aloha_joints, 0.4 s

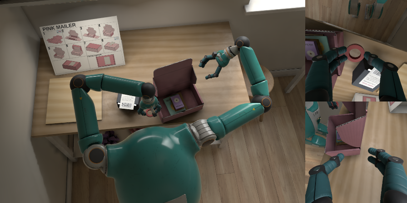R joints 24 88 25 91 131 -100 19, 415 -394 972, 0 70 -72, 100 1 0, 58, tips 0 -38 145, 12 37 147, -12 37 147. L joints 132 32 -75 120 105 -85 31, 297 -56 911, 0 0 -100, -8 100 0, 40, tips 0 27 146, 12 -30 146, -12 -29 147. Torso joints 367. Base. Camera -302 57 2286, 43 -9 -90, -27 -96 -3
[2.298, 0.567, -1.302, 2.094, 1.836, -1.489, 0.538, 0.31, 0.000, 0.027, 0.146, 0.012, -0.030, 0.146, -0.012, -0.029, 0.147, 0.418, 1.541, 0.443, 1.592, 2.289, -1.751, 0.323, 0.46, 0.000, -0.038, 0.145, 0.012, 0.037, 0.147, -0.012, 0.037, 0.147, 0.367, 0.000, 0.000, 0.000]

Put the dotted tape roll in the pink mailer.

[2.365, 0.297, -1.324, 1.721, 1.830, -1.499, 0.442, 0.20, 0.000, 0.018, 0.143, 0.012, -0.023, 0.146, -0.012, -0.022, 0.145, 0.417, 1.542, 0.452, 1.591, 2.292, -1.754, 0.326, 0.46, 0.000, -0.038, 0.145, 0.012, 0.037, 0.147, -0.012, 0.037, 0.147, 0.365, 0.000, 0.000, 0.000]
